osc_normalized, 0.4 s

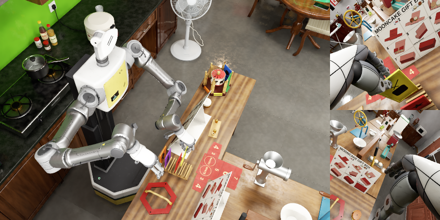R 559 -402 642, 0 0 -100, 100 0 0, 104, tips 9 -10 133, 25 112 135, 6 113 135, -11 113 131. L 609 -56 287, 1 -1 -100, -100 -1 -1, 0, tips 17 -41 134, 25 -58 136, 7 -57 135, -11 -44 65. Base. Camera 895 -933 1898, -26 54 -80, 89 45 1

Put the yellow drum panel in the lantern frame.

[0.000, 0.000, 0.000, 0.000, 0.000, 0.000, -1.00, 0.000, 0.000, 0.000, 0.000, 0.000, 0.000, 0.000, 0.000, 0.000, 0.000, 0.000, 0.000, 0.046, 0.334, 0.380, -0.004, -0.009, -0.337, 1.00, 0.000, 0.000, 0.000, 0.000, 0.000, 0.000, 0.000, 0.000, 0.000, 0.000, -0.008, -0.024, 0.000, 0.000, 0.000]
